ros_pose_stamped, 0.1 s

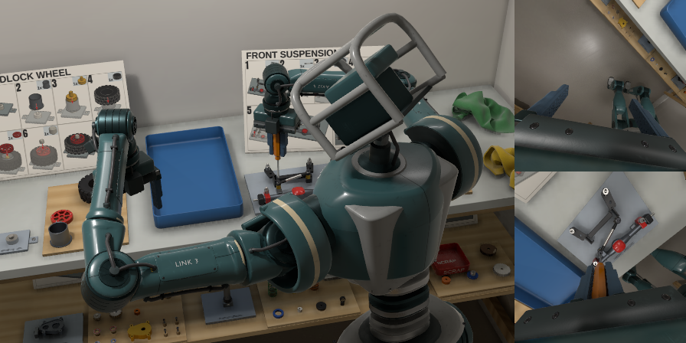R 503 -137 155, 0 0 -100, -86 -51 1, 20. L 339 372 308, 0 0 -100, 0 -100 0, 110. Base. Camera -733 849 1213, 65 -49 -58, -61 -79 -3
right_pose: {position: {x: 0.5031, y: -0.1370, z: 0.1551}, orientation: {x: 0.869, y: -0.495, z: -0.001, w: 0.002}}
right_gripper: {position: 0.0198}
left_pose: {position: {x: 0.3386, y: 0.3717, z: 0.3077}, orientation: {x: 1.000, y: 0.001, z: 0.000, w: 0.000}}
left_gripper: {position: 0.1100}
base: {forward: 0.0000, left: 0.0000, turn_left: 0.000}

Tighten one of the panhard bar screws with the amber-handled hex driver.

right_pose: {position: {x: 0.5021, y: -0.1368, z: 0.1551}, orientation: {x: 0.720, y: -0.694, z: -0.002, w: 0.002}}
right_gripper: {position: 0.0149}
left_pose: {position: {x: 0.3389, y: 0.3718, z: 0.3082}, orientation: {x: 1.000, y: 0.001, z: 0.000, w: 0.000}}
base: {forward: -0.0001, left: -0.0001, turn_left: 0.000}
